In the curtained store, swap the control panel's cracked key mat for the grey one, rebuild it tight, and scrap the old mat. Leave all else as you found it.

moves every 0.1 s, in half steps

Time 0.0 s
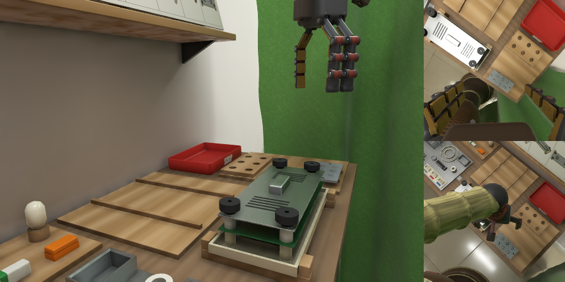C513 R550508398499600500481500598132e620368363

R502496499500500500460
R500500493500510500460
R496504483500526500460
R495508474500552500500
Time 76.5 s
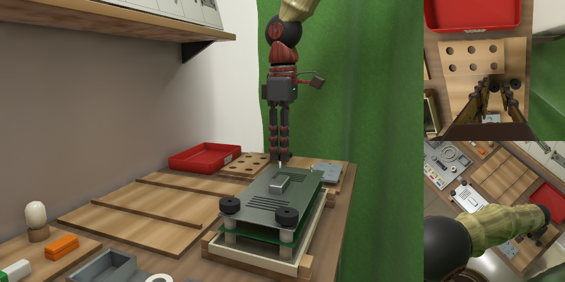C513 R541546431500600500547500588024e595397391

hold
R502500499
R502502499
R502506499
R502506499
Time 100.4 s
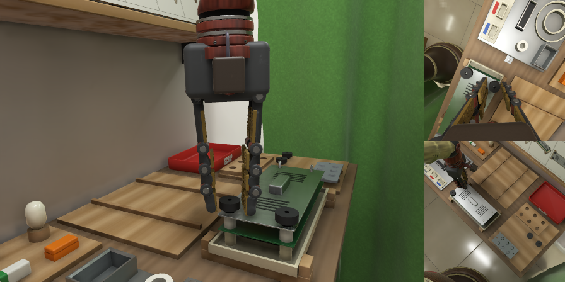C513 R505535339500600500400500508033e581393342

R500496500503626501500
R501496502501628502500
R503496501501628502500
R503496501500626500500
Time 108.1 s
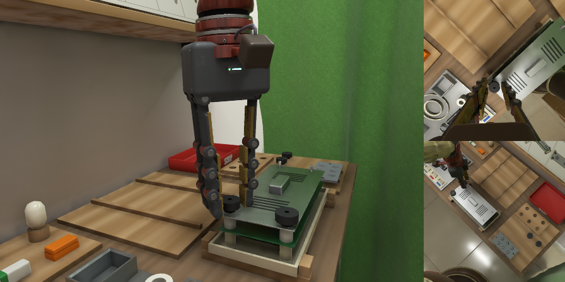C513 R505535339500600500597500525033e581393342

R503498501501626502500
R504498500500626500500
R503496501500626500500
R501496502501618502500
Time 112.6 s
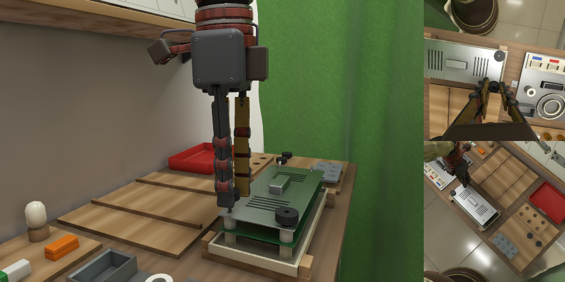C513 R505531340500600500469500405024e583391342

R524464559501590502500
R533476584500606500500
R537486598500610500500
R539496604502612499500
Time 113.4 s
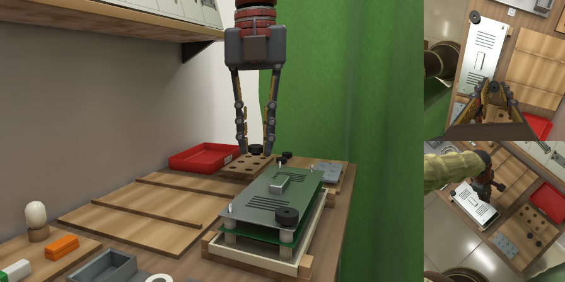C513 R518527376500600499403500525024e593385359

R540496603502612499500
R540496603502612499500
R541496600502612499500
R541498600503614498500
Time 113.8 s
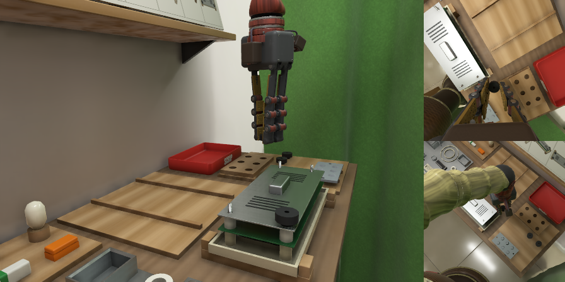C513 R526527398499600499451501587024e597384369

R540506598503612498500
R534530590503608498500
R529556574502600499500
R520576546502576499500
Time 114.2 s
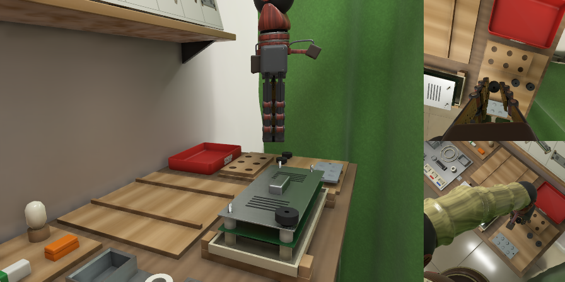C513 R533533417500600499525501597024e596389380

R511578521503548501500
R507562503503522501500
R503538498
R503514498
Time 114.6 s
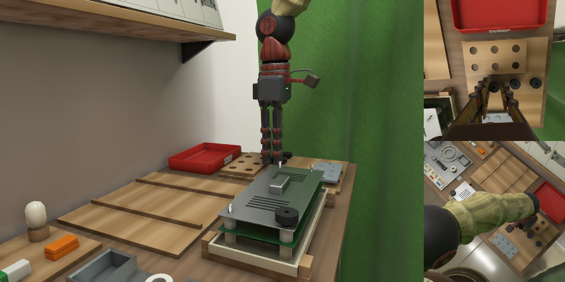C513 R534546420500600499547500589024e592396385

R503502498
hold
hold
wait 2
R501496497
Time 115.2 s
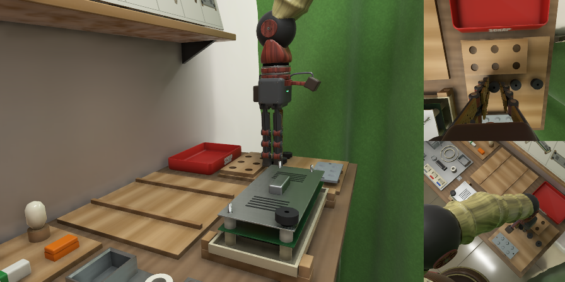C513 R535547420500600500546500589024e592396385

hold
R501496497
hold
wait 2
R503498498
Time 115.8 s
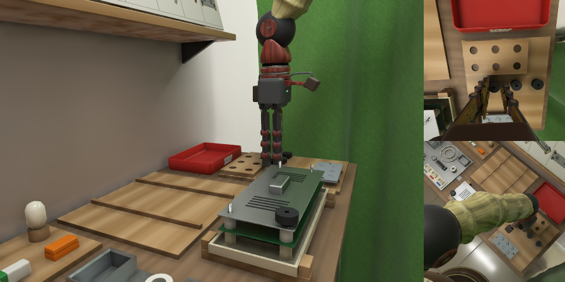C513 R534547420500600500546500589024e592397384

R503500498
R502504499
R502506499
R502506499
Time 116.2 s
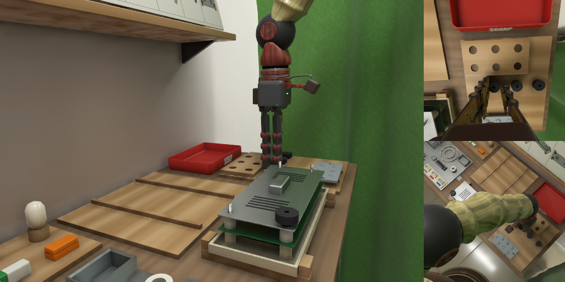C513 R534548419500600500546500589024e591397385

R502504499
R502502499
R503502498
R503502498
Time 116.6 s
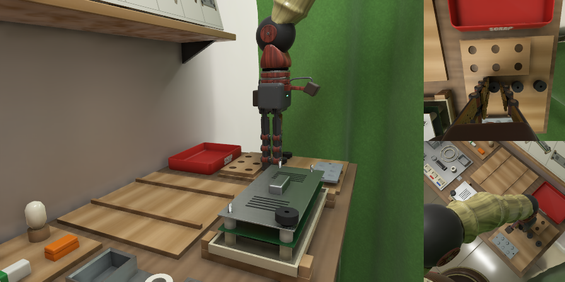C513 R534549420500600500546500589024e591398385

R502496499
hold
R502496499
hold
hold
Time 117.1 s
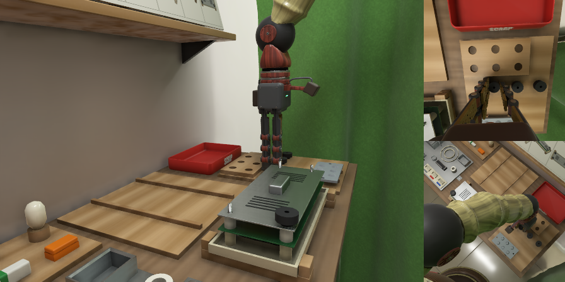C513 R534549420500600500546500589024e591398385

hold
R503496498500500500513
hold
R502496499
hold
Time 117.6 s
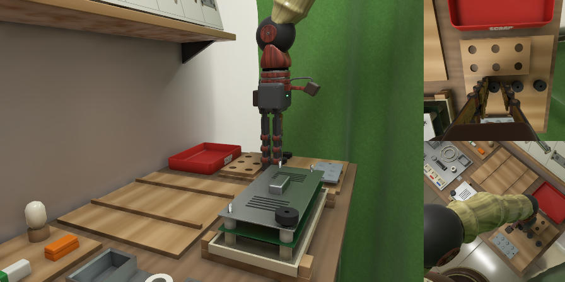C513 R534549420500600500546500589032e591398385

hold
hold
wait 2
R503482498
R503466498
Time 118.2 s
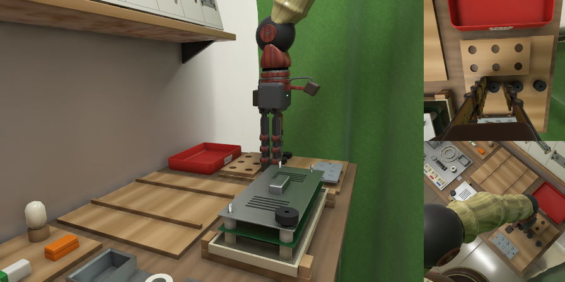C513 R535548419500600500546500589037e591398385

R501436494500504500500
R500416486500510500500
R494406466500522500500
R494418439502536499500
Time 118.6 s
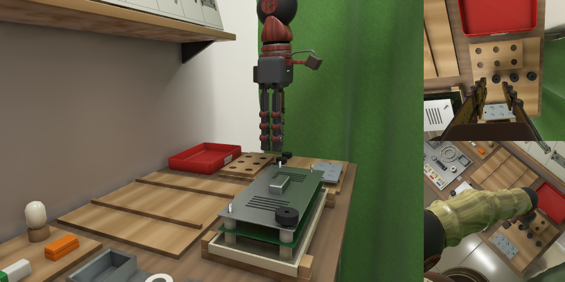C513 R534534416499600500552500585037e597388379

R488444415502550499500
R486472397499564498500
R485490388499578498500
R484496387500592500500
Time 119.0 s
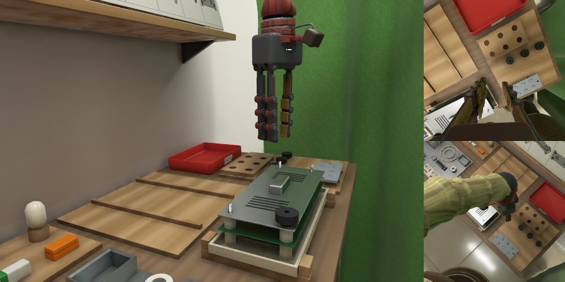C513 R531526397500600501584499555037e599383368

R486496387500600500500
R488496389498602501500
R486496390498602501500
R484498391498604501500
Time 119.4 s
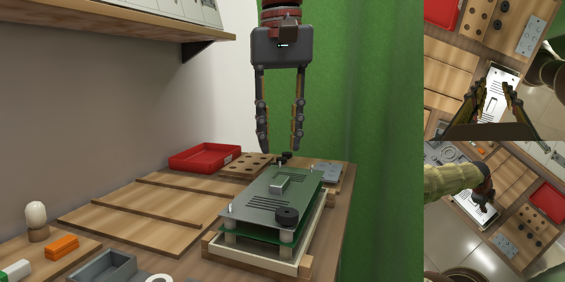C513 R528526374500600501599500487037e598381358

R484498391498604501500
R485498388500600500500
R485496386500590500500
R485498386499580503500
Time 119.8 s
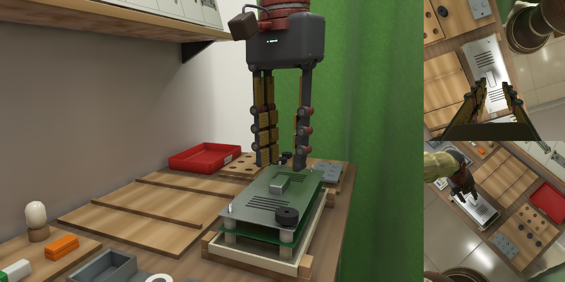C513 R525526354501600501573500431037e596381347

R486500397499564503500
R488504412498550501500
R491508439498536501500
R496512464498522501500
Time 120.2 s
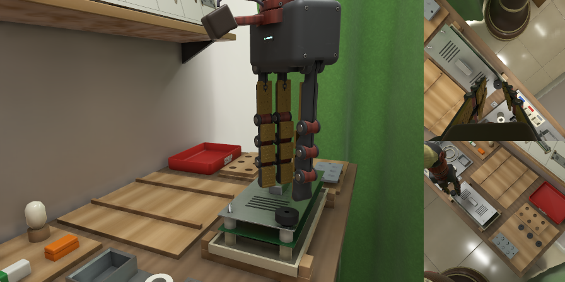C513 R522527334500600501537501407037e594383339

R499508487498510501500
hold
hold
hold
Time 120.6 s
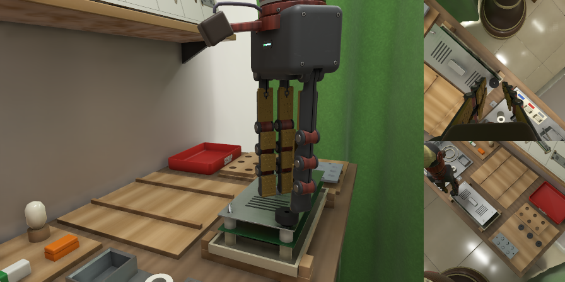C513 R521529331500600501531501405037e593384338

hold
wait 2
R502498503
hold
hold
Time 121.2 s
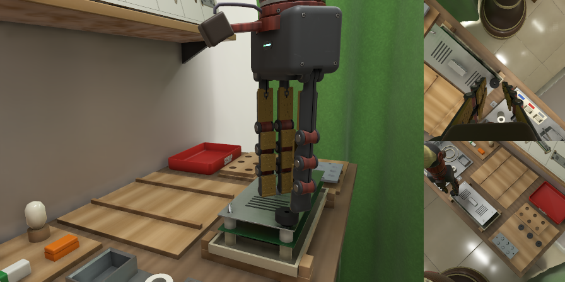C513 R521529331500600500531500405037e593384338

hold
R501510502
R501522502500502500500
R501530502
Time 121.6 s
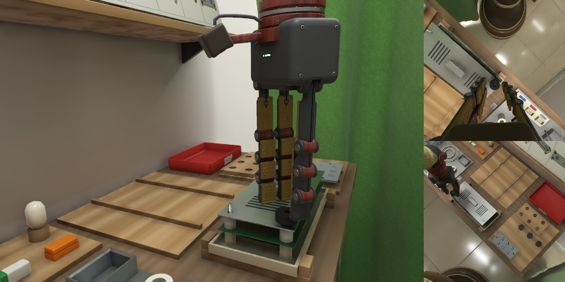C513 R521532331500600500530500405037e592385338

R501524502
R503514501
R503502501498500501500
hold
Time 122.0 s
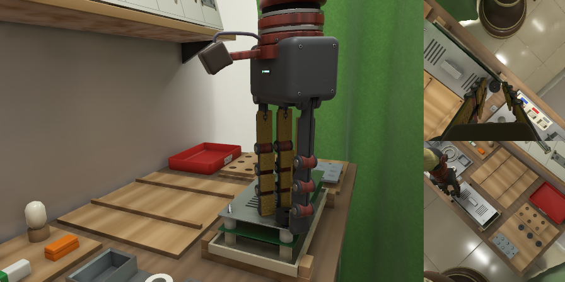C513 R521536331500600500530500405037e590387338

hold
R501496502500500500480
hold
hold
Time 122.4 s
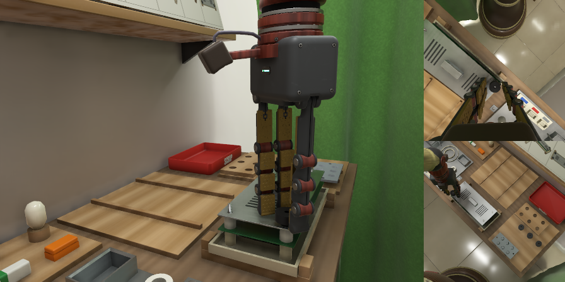C513 R521535331500600500530500405037e590387338

hold
hold
hold
R501498502
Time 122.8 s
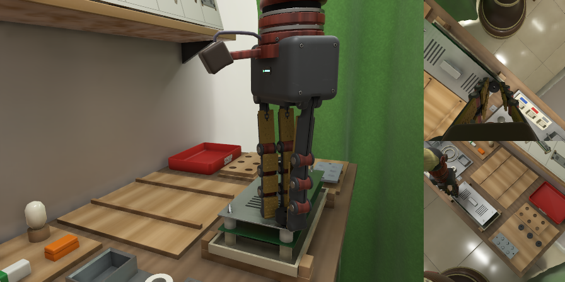C513 R521535331500600500530500405025e590387338

hold
hold
R500498504500500500492
R500498504500492500500
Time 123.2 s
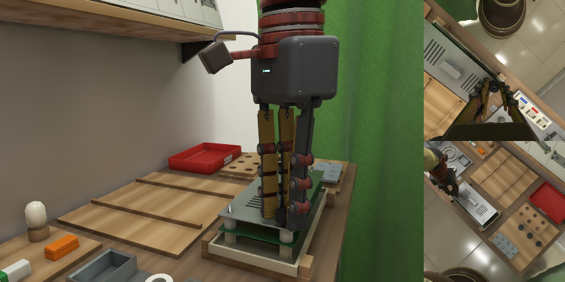C513 R521535331500600500530500405024e590387338

R500498504500450500500
R500498504500404500500
R500498504498378501500
R500498504498372501500
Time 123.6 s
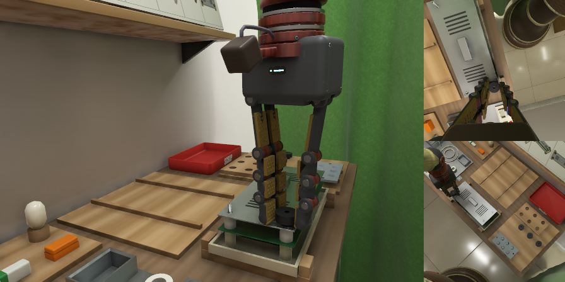C513 R521535331500600500582500443024e590387338

R500498504498372501500
R499498503500372500500
R499498503500372500500
R499498503499372498500
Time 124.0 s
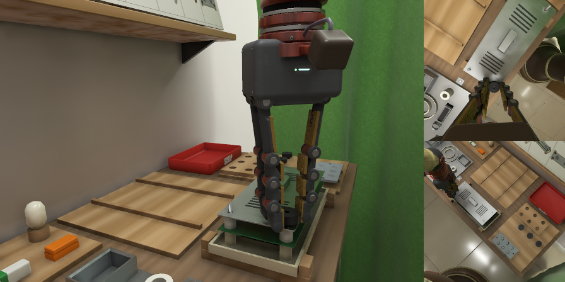C513 R521535331500600500598500518024e590387338

R499498503499372498500
R501498502497372499500
R501498502498372501500
R501498502498372501500
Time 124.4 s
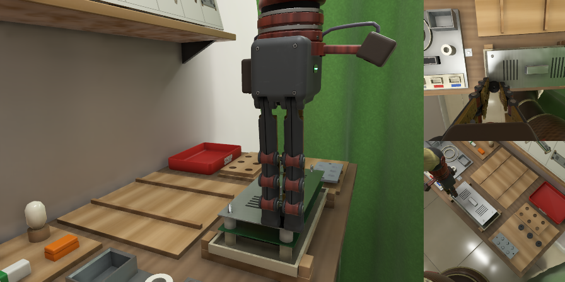C513 R521535331500600500536500593024e590387338

R501498502498372501500
R501498502498374501500
R501498502499374498500
R504498502499374498500
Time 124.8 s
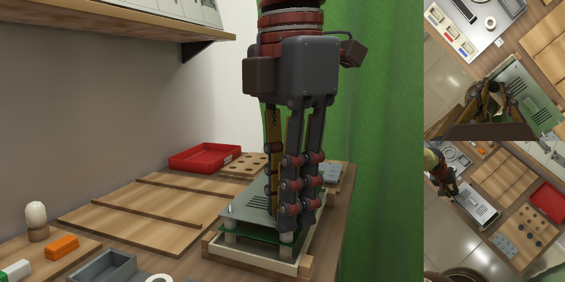C513 R521535331500600500460500592024e590387338

R504498502497372499500
R504498502497372499500
R504498502499374498500
R504498502500374500500
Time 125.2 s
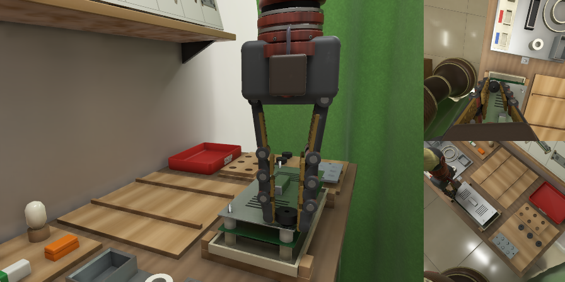C513 R521535331500600500403500526024e590387338

R502498503500374500500
R502498503500372500500
R503498505500372500500
R503498505499374498500
